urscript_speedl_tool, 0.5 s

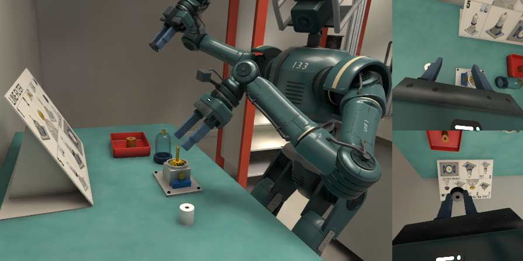R -118 46 1019, -58 74 -34, 58 8 -81, 26. L -16 244 700, -67 72 -18, -26 0 96, 70. Base. Camera 405, 2 30 95, 100 -6 0

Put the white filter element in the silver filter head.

speedl(in_tool([0.000, 0.000, 0.000, 0.00, 0.00, 0.00]), a=5) # right
rq_move(255) # right
speedl(in_tool([-0.098, -0.157, 0.041, 0.26, 0.01, -0.29]), a=5) # left
rq_move(93) # left
set_base([0.000, 0.000, 0.000])
